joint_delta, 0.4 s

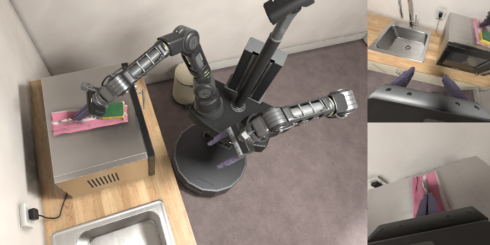R joints 62 1 45 89 -51 50 48, 532 -568 315, 44 -54 -72, -78 -63 0, 2. L joints -65 -11 -23 109 -18 56 -1, 427 -7 362, 44 -44 -78, -70 -71 1, 85. Torso joints 586. Camera 847 -48 1322, -44 -12 -89, -44 89 10

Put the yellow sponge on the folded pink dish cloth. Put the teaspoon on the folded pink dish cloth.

R500501500499501500499520
